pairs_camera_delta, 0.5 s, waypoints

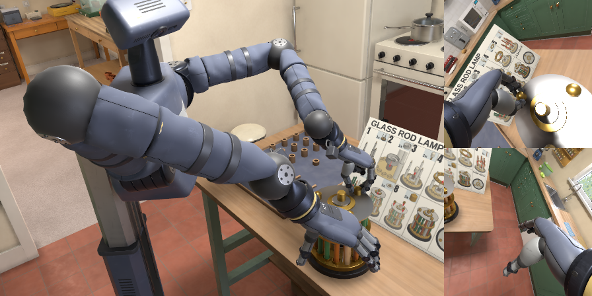R 201 195 734, 11 86 49, 99 -8 -8, 96, tips 15 -12 123, 21 106 124, 4 106 125, -13 107 122, -28 104 102. L 370 109 1129, 11 86 49, -99 6 10, 12, tips 16 -33 124, 24 -62 125, 6 -59 124, -10 -42 57, -21 -40 52. Base. Camera 892, -11 -86 -49

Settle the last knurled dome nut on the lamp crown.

R: position x=+0 y=+0 z=-1 | L: position x=+1 y=+0 z=-4 rotation rx=+1.1 ry=+10.7 rz=+6.0 grip=-12 thumb thumb_x=+3 thumb_y=-33 thumb_z=-15 index index_x=-3 index_y=+21 index_z=-8 middle middle_x=+0 middle_y=+13 middle_z=-6 ring ring_x=+0 ring_y=-1 ring_z=-1 little little_x=+0 little_y=-1 little_z=-1 | base forward=+0 left=+0 turn_left=+0.0
